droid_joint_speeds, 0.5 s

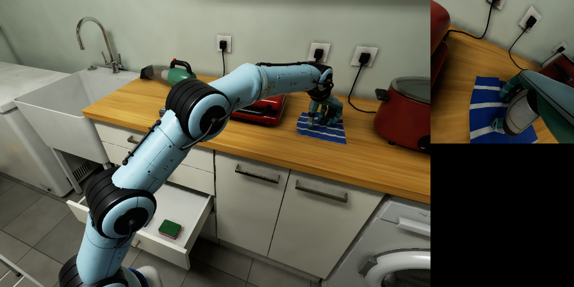R joints 76 31 14 56 -1 41 2, 486 -854 502, 0 -2 -100, 23 -97 2, 51, tips 17 21 148, 25 90 149, 5 90 149, -15 91 145, -33 93 130. Camera -63 -197 1000, 73 -29 -62, -38 -92 -2

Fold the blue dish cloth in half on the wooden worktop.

[-0.03, 0.02, -0.01, -0.03, -0.21, 0.05, 0.34, 0.57, 0.002, 0.001, 0.000, 0.000, 0.000, 0.000, 0.000, 0.000, 0.000, 0.000, 0.000, 0.000, 0.000, 0.000, 0.000]
